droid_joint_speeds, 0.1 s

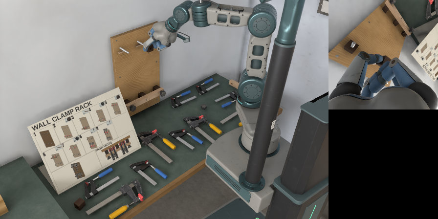R joints 30 -69 -5 105 19 40 -77, 613 134 423, 63 19 -76, -19 98 9, 25, tips 0 -15 157, -23 0 95, 0 29 161, 16 0 124. Torso joints 558. Base. Camera -532 855 1119, 65 -45 -61, -57 -82 0

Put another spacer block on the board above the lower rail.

[-0.02, 0.02, 0.04, -0.03, -0.01, 0.00, 0.00, 0.94, 0.000, 0.000, 0.000, 0.000, 0.000, 0.000, 0.000, 0.000, 0.000, 0.000, 0.000, 0.000, 0.000, 0.000, 0.000, 0.00]
